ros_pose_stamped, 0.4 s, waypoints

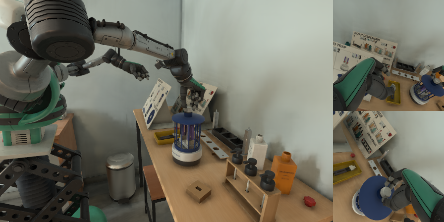R 585 -265 239, 0 0 -100, 95 31 0, 29, tips 13 23 124, 24 69 125, 6 66 124, -10 40 60, -22 40 54. L 506 54 326, 21 -74 -64, -96 -27 0, 17, tips 15 -25 124, 16 -69 125, 7 -43 74, -10 -40 66, -22 -39 60. Camera 210 -812 442, 42 85 -31, 90 -44 0
right_pose: {position: {x: 0.5850, y: -0.2645, z: 0.2391}, orientation: {x: -0.586, y: -0.811, z: 0.000, w: 0.002}}
right_gripper: {position: 0.0292}
right_thumb: {thumb_x: 0.0134, thumb_y: 0.0234, thumb_z: 0.1242}
right_index: {index_x: 0.0240, index_y: 0.0694, index_z: 0.1251}
right_middle: {middle_x: 0.0059, middle_y: 0.0657, middle_z: 0.1242}
right_ring: {ring_x: -0.0098, ring_y: 0.0398, ring_z: 0.0600}
right_little: {little_x: -0.0219, little_y: 0.0402, little_z: 0.0543}
left_pose: {position: {x: 0.5055, y: 0.0536, z: 0.3256}, orientation: {x: 0.719, y: -0.549, z: 0.340, w: 0.257}}
left_gripper: {position: 0.0166}
left_thumb: {thumb_x: 0.0151, thumb_y: -0.0246, thumb_z: 0.1239}
left_index: {index_x: 0.0155, index_y: -0.0691, index_z: 0.1253}
left_middle: {middle_x: 0.0065, middle_y: -0.0432, middle_z: 0.0738}
left_ring: {ring_x: -0.0099, ring_y: -0.0403, ring_z: 0.0659}
left_little: {little_x: -0.0216, little_y: -0.0393, little_z: 0.0596}

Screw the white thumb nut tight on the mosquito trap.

right_pose: {position: {x: 0.5858, y: -0.2657, z: 0.2395}, orientation: {x: -0.231, y: -0.973, z: -0.002, w: 0.002}}
right_gripper: {position: 0.0349}
right_thumb: {thumb_x: 0.0150, thumb_y: 0.0234, thumb_z: 0.1241}
right_index: {index_x: 0.0239, index_y: 0.0715, index_z: 0.1250}
right_middle: {middle_x: 0.0059, middle_y: 0.0713, middle_z: 0.1252}
right_ring: {ring_x: -0.0098, ring_y: 0.0403, ring_z: 0.0650}
right_little: {little_x: -0.0209, little_y: 0.0391, little_z: 0.0583}
left_pose: {position: {x: 0.5065, y: 0.0541, z: 0.3252}, orientation: {x: 0.719, y: -0.549, z: 0.339, w: 0.258}}
left_gripper: {position: 0.0167}
left_thumb: {thumb_x: 0.0153, thumb_y: -0.0252, thumb_z: 0.1239}
left_index: {index_x: 0.0154, index_y: -0.0688, index_z: 0.1253}
left_middle: {middle_x: 0.0057, middle_y: -0.0437, middle_z: 0.0740}
left_ring: {ring_x: -0.0099, ring_y: -0.0403, ring_z: 0.0653}
left_little: {little_x: -0.0212, little_y: -0.0386, little_z: 0.0590}
